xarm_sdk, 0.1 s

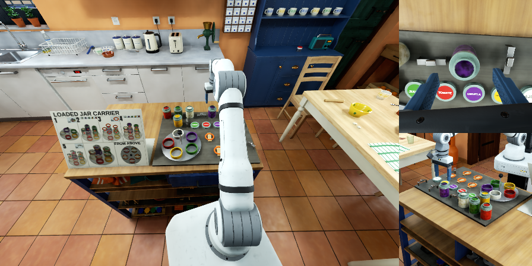R 735 -192 139, 0 0 -100, -12 -99 0, 76. Camera 0 127 686, 65 -20 -73, -29 -96 0
arm.set_servo_cartesian([735.3, -191.7, 139.1, 180.0, -0.2, -7.0])
arm.set_gripper_position(587)

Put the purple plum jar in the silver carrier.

arm.set_servo_cartesian([734.8, -190.9, 133.8, 180.0, -0.3, -7.0])
